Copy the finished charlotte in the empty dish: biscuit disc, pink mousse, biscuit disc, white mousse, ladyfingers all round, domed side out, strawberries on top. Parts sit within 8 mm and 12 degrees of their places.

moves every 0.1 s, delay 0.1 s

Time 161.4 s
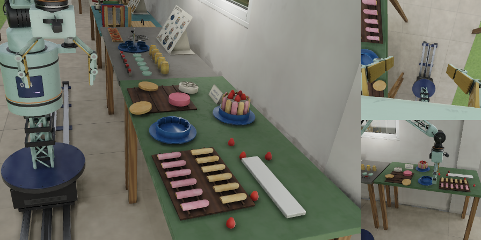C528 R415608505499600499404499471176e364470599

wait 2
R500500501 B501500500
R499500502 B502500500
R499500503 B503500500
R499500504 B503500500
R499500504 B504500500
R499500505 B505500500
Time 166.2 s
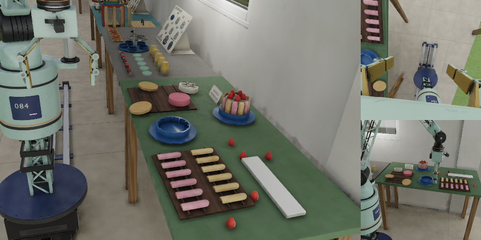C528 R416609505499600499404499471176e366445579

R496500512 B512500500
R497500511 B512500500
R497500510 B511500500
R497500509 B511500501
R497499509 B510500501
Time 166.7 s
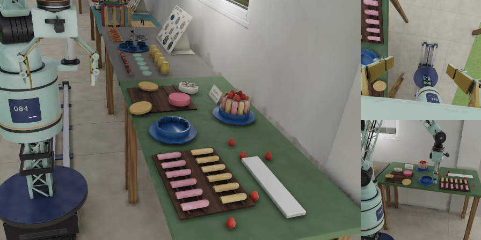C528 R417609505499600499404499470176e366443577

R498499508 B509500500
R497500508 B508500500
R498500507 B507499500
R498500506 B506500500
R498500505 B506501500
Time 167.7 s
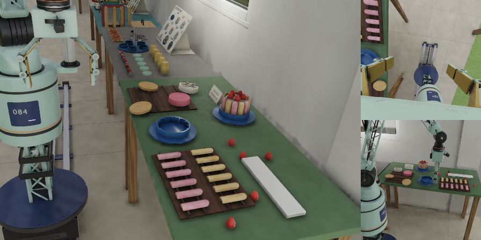C528 R416608505499600499405499470176e366441574

hold
R497500501
R493500502500501500500 B500499501
R494499501 B500500502
R496500498500501500500 B500501503
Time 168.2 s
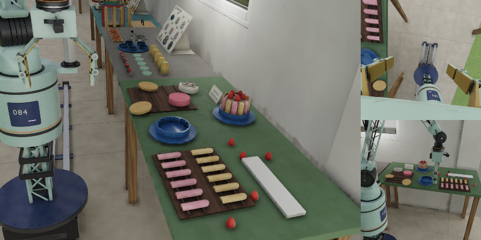C528 R415609505499600499404499471176e365441575

R498500498 B500500504
R495500497500501500500 B500499505
R495500497500502500500 B500500505
R495500496 B500501506
R495500496500501500500 B500500507
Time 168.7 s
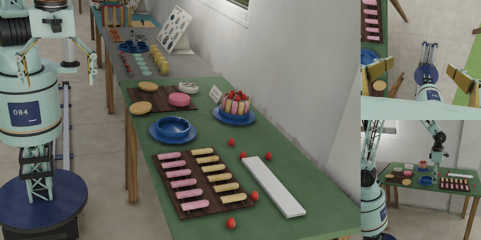C528 R415608505500600500404500472176e365441575

R493500495500502500500 B500499508
R492500495 B500500509
R492500494500502501500 B500501510
R491500494500502501500 B500500511
R490500493500502500500 B500499512
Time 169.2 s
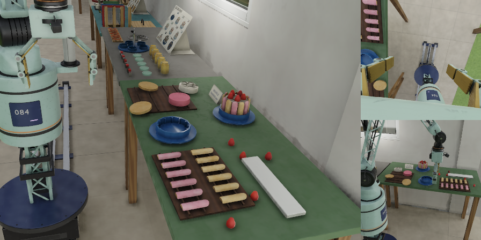C528 R415608505500600500404500471176e365441575

R490500493499503500500 B500500512
R489500493499503500500 B500501513
R489500493500503501500 B500500514
R487500491500503501500 B500499515
R488500491500503500500 B500500515
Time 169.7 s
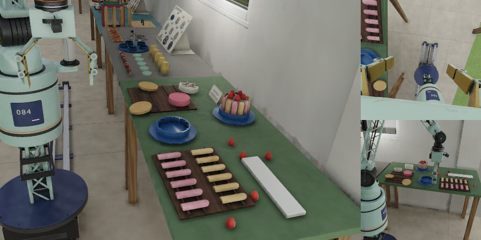C528 R415608505499600500404499472176e365441575

R487500491500503500500 B500501516
R486500490499503501500 B500500517
R485500490499503501500 B500499518
R485500490500504500500 B500500518
R484500490500504500500 B500501519
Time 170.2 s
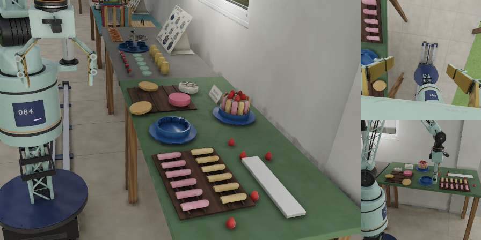C528 R415608505499600500404499471176e365441575

R484500489500504501500 B500500520
R483500489499504501500 B500499520
R483500488499504500500 B500500520
R483500489500504500500 B500501521
R483500488500504501500 B500500522
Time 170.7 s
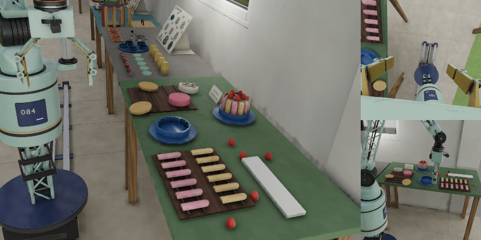C528 R415609505500600500404500472176e366441575

R482500487499504501500 B500499522
R481500488499505501500 B500500522
R481500488500505501500 B500501522
R481500487500505501500 B500500523
R480500487499504500500 B500499524
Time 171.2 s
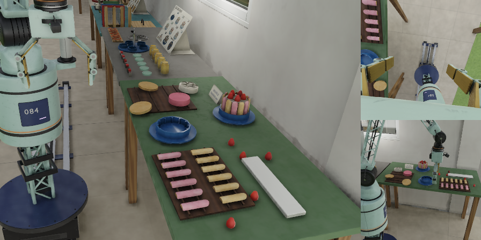C528 R415609505500600500404500472176e366441575

R480500487499504500500 B500500524
R480500487499505501500 B500501524
R480500487500505501500 B500500524
R479500487500505501500 B500499524
R480500486499505501500 B500500525
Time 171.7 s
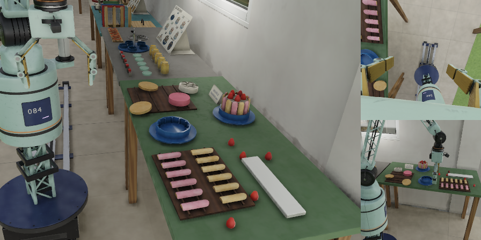C528 R415608505500600500404500471176e366441576

R480500486499505501500 B500501525
R479500487499505501500 B500500525
R479500486500505501500 B500499525
R480500486500505501500 B500500525
R480500486499505501500 B500501525
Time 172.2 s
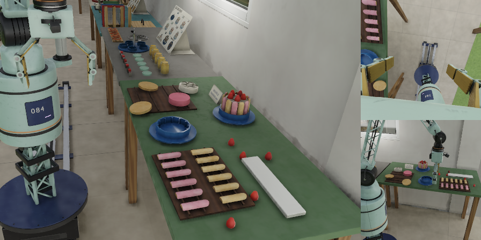C528 R414608505500600500404500472176e367441576

R479500487499505500500 B500500525
R479500486500505500500 B500499525
R479500486500505501500 B500500525
R480500487499505501500 B500501524
R480500487499505501500 B500500524
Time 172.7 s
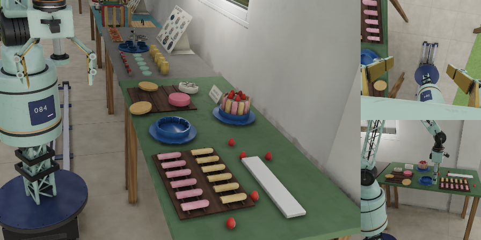C528 R415609505500600500404500472176e367441576

R479500486499505501500 B500499524
R481500486500504501500 B500500524
R481499488500504501500 B500501524
R481500487499505501500 B500500524
R480500487499505501500 B500499523
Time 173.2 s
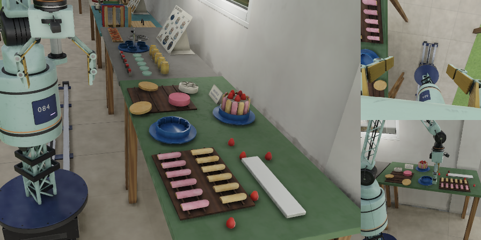C528 R415608505500600500404500471176e367441576

R481500487500504501500 B500500523
R482500488500504500500 B500501522
R482500488499505500500 B500500522
R481500488499505501500 B500500521
R483500489500504501500 B500500521
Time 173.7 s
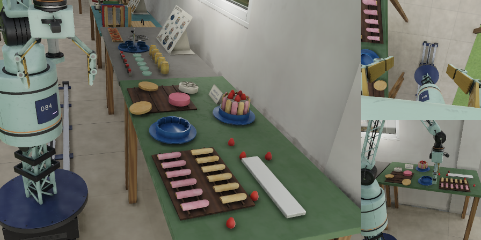C528 R414608505500600500404500472176e367441577

R484500489500504501500 B500500521
R483500489499504501500 B500500520
R485501490499504501500 B500500519
R484500490499503501500 B500500519
R485500489500503500500 B500500518
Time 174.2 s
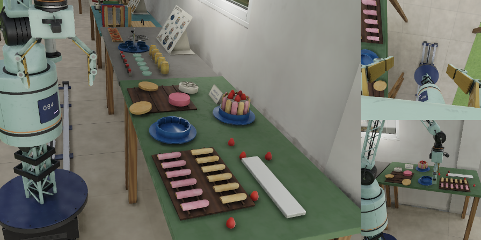C528 R415609505499600500404499472176e368441577

R486500490500504500500 B500500517
R486500491500504501500 B500500517
R487500492499503501500 B500500516
R488500491499503500500 B500500515
R487500492500503500500 B500500515
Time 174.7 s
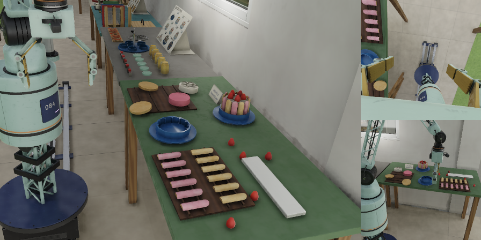C528 R415608505500600500404499472176e368441577

R489500492500502501500 B500500514
R489500493500502501500 B500500513
R490500493500503500500 B500500512
R490500494499503500500 B500500512
R492500494499502501500 B500500511
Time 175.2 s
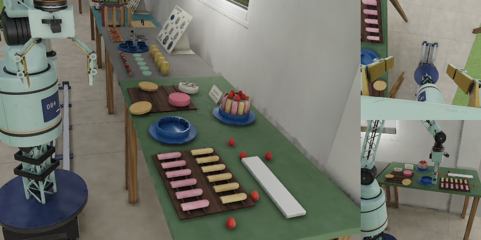C528 R415608505500600500404500472176e368441577

R492500495500502501500 B500500510
R493500495 B500500509
R493500495500501500500 B500500508
R494500496 B500500507
R495500497500502500500 B500500506
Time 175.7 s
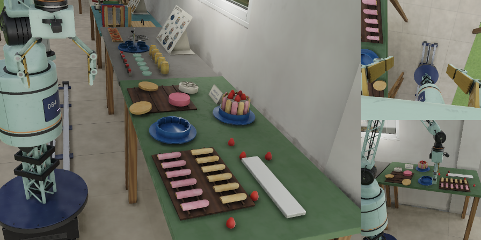C528 R415608505499600500404499471176e368441578

R496500497 B500500505
R496500497 B500500504
R497500498 B500500504
R498500499
R499500499499501500500 B500500502
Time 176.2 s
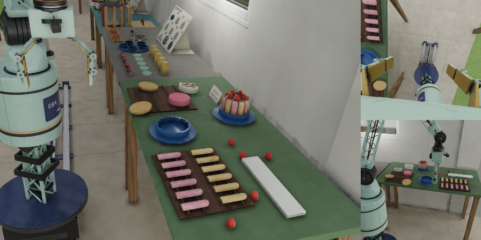C528 R415608505500600500404500471176e368441578

hold
hold
hold
hold
R500502500
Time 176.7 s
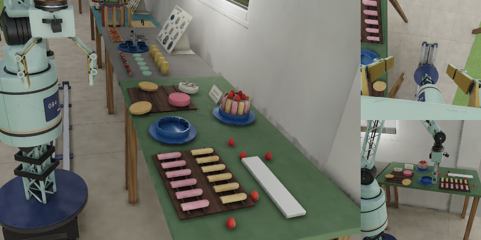C528 R415608505500600499404499472176e368441578

R500508500e500508500
R500515500e499515501
R500520500e500520500
R500524500e501521498
R500526500e502522497
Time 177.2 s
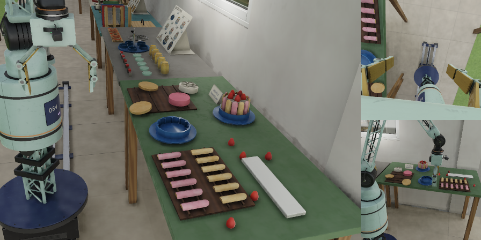C528 R415616505500600499404499472176e369447578

R500523500e501521499
R500519500e500520501
R500519500e499520501
R500520500e499520501
R500521500e500521500
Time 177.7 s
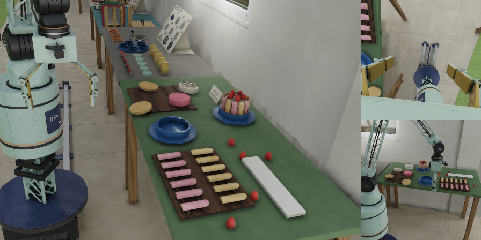C528 R415628505500600499404499472176e369459577

R500520500e500520501
R500519500e499520501
R500520500e500520500
R500520500e500520500
R500517500e499519502
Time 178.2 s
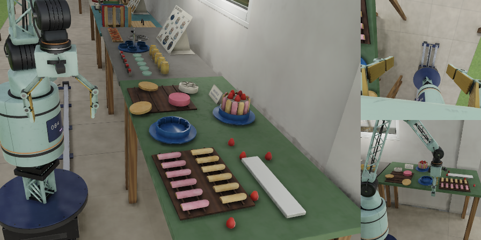C528 R415640505500600499404499472176e369470577

R500511500e497516505
hold
hold
hold
hold
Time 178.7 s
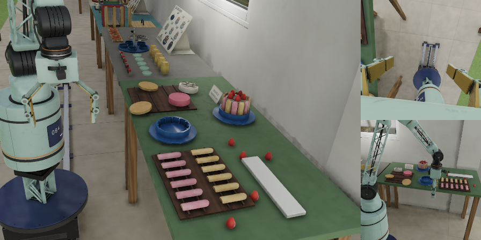C528 R415643505500600499404499472176e368476578

hold
R502501503500499500500
R505501507500497500500
R509501514500494500500
R514501520500492500495
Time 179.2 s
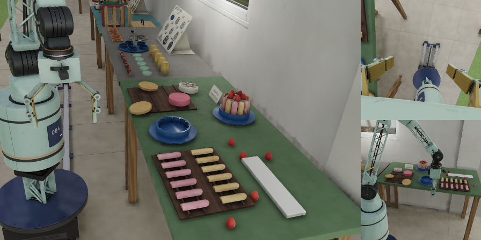C528 R416644507500600499405499468176e369476579

R518501525500490500500
R521501529501488500492
R524500532501486499500
R526499533501485499497
R526500535502485499500
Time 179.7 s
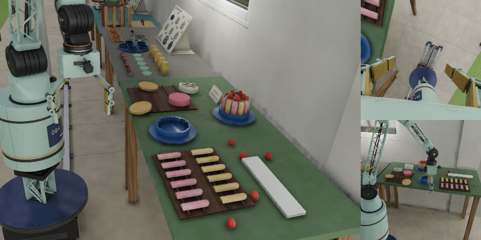C528 R428644522499600498415498448165e372475586

R526502536502485499497
R526501536502485499500
R526498537502486498497
R527497536502485498500
R528498536502485499497
